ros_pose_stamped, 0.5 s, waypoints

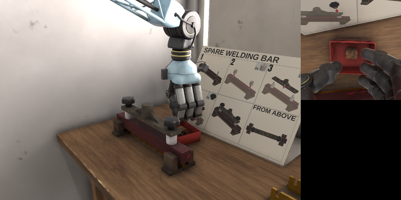R 752 -559 86, 0 0 -100, -94 -34 0, 34, tips 0 -30 176, 30 27 178, 0 28 178, -30 27 178. Camera -69 -401 426, 94 -7 -33, -9 -100 -3
pose: {position: {x: 0.7517, y: -0.5594, z: 0.0865}, orientation: {x: -0.817, y: 0.576, z: 0.000, w: 0.002}}
gripper: {position: 0.0342}
thumb: {thumb_x: 0.0000, thumb_y: -0.0295, thumb_z: 0.1757}
index: {index_x: 0.0303, index_y: 0.0274, index_z: 0.1777}
middle: {middle_x: 0.0000, middle_y: 0.0280, middle_z: 0.1779}
ring: {ring_x: -0.0303, ring_y: 0.0273, ring_z: 0.1781}

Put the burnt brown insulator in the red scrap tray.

pose: {position: {x: 0.7387, y: -0.5503, z: 0.1802}, orientation: {x: -0.817, y: 0.576, z: 0.000, w: 0.002}}
gripper: {position: 0.0692}
thumb: {thumb_x: 0.0000, thumb_y: -0.0487, thumb_z: 0.1758}
index: {index_x: 0.0303, index_y: 0.0472, index_z: 0.1778}
middle: {middle_x: 0.0000, middle_y: 0.0470, middle_z: 0.1780}
ring: {ring_x: -0.0303, ring_y: 0.0471, ring_z: 0.1782}
